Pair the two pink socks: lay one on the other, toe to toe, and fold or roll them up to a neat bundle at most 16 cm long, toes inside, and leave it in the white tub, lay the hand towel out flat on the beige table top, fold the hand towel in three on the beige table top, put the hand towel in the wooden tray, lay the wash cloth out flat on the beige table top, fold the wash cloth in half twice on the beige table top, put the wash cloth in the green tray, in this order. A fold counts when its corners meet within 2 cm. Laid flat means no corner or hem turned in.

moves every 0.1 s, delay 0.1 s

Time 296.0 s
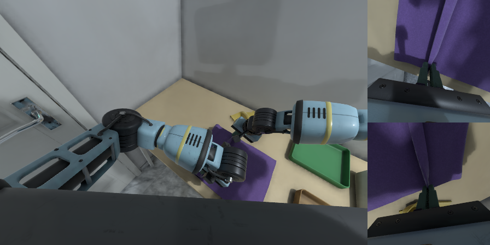C552 R564637332491594534425471560004e622548273 L521638285480597516575526440008e458574296 E503552

R500500501504500506500 L508501492
R501500501505500506500 L508501492
R501501500504500505500 L507501493
R500500500503500503500 L505501495
R500500501502500502500 L503501497
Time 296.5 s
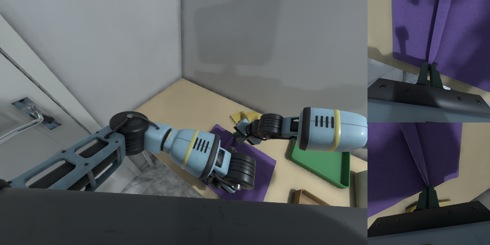C552 R564638332482590541429460558004e626551268 L525638281480597516575526440008e463575294 E503552

hold
L501500499
hold
hold
hold
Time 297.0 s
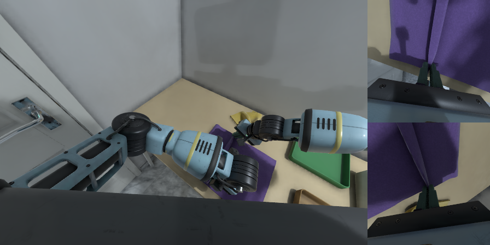C552 R564638332481589542429458557004e627551267 L526638280480597516575526440008e464576293 E503552

R500498501497500496500
R500498501493500491515 L500500500500500500514
R501498500491500488510 L500499500498500498506
R504500497490500488521 L501499499496500495515
R505501496490500488500e482489518 L503501497493500492500
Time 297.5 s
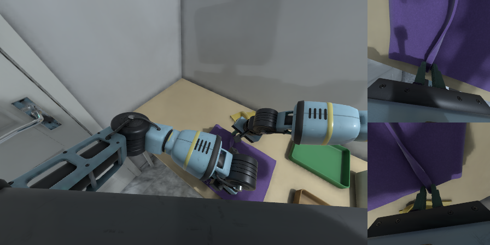C552 R565637332495595531424477561021e621547274 L526638280483598513576521439022e462576294 E503552

R506503495490500488521 L506503495491500489520
R506503495491500488500 L507504495491500488500
R506504493491500488508 L507503495491500489508
R507503494491500489500 L507502494491500489500
R507502494491500489500 L507501494491500489500
